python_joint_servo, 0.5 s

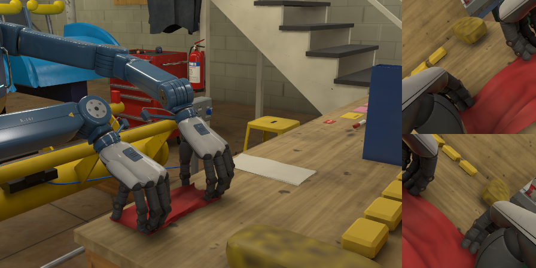R joints 27 70 -38 121 30 -81 79, 655 -486 881, 5 -3 -100, 83 -56 6, 86, tips 14 -25 171, 30 81 178, 6 82 177, -18 83 173, -40 86 155. L joints 78 -7 -92 57 71 -47 17, 791 -330 882, -1 0 -100, -61 80 0, 77, tips 18 -5 178, 30 -103 178, 6 -104 177, -17 -105 172, -39 -108 155. Torso joints 381. Camera 682 -1381 1345, 10 96 -28, 99 -11 -1
right.servo_j([0.463, 1.219, -0.667, 2.104, 0.520, -1.408, 1.374])
right.gripper.move(0.086)
right.move_thumb(0.014, -0.025, 0.171)
right.move_index(0.030, 0.081, 0.178)
right.move_middle(0.006, 0.082, 0.177)
right.move_ring(-0.018, 0.083, 0.173)
right.move_little(-0.040, 0.086, 0.155)
left.servo_j([1.369, -0.125, -1.605, 1.003, 1.235, -0.829, 0.299])
left.gripper.move(0.077)
left.move_thumb(0.018, -0.005, 0.178)
left.move_index(0.030, -0.103, 0.178)
left.move_middle(0.006, -0.104, 0.177)
left.move_ring(-0.017, -0.105, 0.172)
left.move_little(-0.039, -0.108, 0.155)
torso.move(0.381)

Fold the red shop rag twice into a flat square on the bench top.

right.servo_j([0.460, 1.217, -0.670, 2.102, 0.516, -1.405, 1.376])
right.move_index(0.030, 0.083, 0.178)
right.move_middle(0.006, 0.083, 0.178)
left.servo_j([1.378, -0.174, -1.599, 0.919, 1.291, -0.898, 0.235])
left.gripper.move(0.088)
left.move_thumb(0.019, 0.004, 0.177)
left.move_index(0.030, -0.104, 0.178)
left.move_middle(0.005, -0.104, 0.178)
